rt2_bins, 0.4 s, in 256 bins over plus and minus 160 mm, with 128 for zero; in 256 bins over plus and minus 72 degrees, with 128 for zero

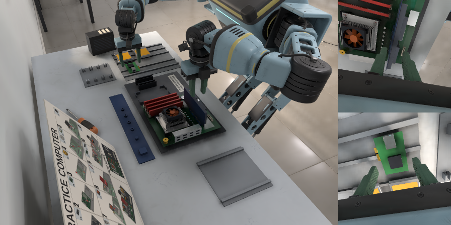R 529 -216 34, 0 0 -100, 100 0 0, 70. L 421 233 138, 0 -1 -100, -100 0 0, 31. Base. Camera 811 910 732, -29 -69 -66, -92 40 -2

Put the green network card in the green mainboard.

0 128 128 120 128 128 128 106 130 118 137 128 128 128 184 128 128 128
